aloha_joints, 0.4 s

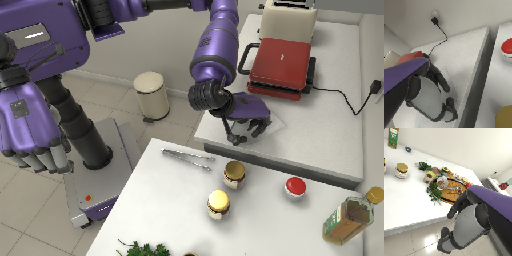R joints 111 10 -85 106 71 -97 94, 657 83 1129, 0 0 -100, 100 0 0, 18, tips 29 51 196, 29 114 198, 11 76 130, -18 70 116, -37 68 105. L joints 109 60 -112 100 66 -106 131, 719 681 928, -1 4 -100, 7 -100 -4, 7, tips 29 -58 195, 32 -106 198, 10 -76 130, -17 -70 116, -37 -68 105. Torso joints 414. Camera 1203 285 1754, -59 21 -78, 42 91 -7
[1.898, 1.050, -1.958, 1.753, 1.155, -1.852, 2.286, 0.04, 0.029, -0.058, 0.195, 0.032, -0.106, 0.198, 0.010, -0.076, 0.130, -0.017, -0.070, 0.116, -0.037, -0.068, 0.105, 1.936, 0.171, -1.480, 1.853, 1.234, -1.691, 1.645, 0.11, 0.029, 0.051, 0.196, 0.029, 0.114, 0.198, 0.011, 0.076, 0.130, -0.018, 0.070, 0.116, -0.037, 0.068, 0.105, 0.414]

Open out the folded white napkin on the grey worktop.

[1.878, 1.048, -1.958, 1.748, 1.149, -1.838, 2.291, 0.04, 0.029, -0.058, 0.195, 0.032, -0.106, 0.198, 0.011, -0.076, 0.131, -0.017, -0.070, 0.116, -0.037, -0.068, 0.105, 1.936, 0.170, -1.480, 1.852, 1.235, -1.692, 1.644, 0.11, 0.029, 0.050, 0.196, 0.029, 0.113, 0.198, 0.011, 0.076, 0.130, -0.018, 0.071, 0.116, -0.037, 0.068, 0.105, 0.414]
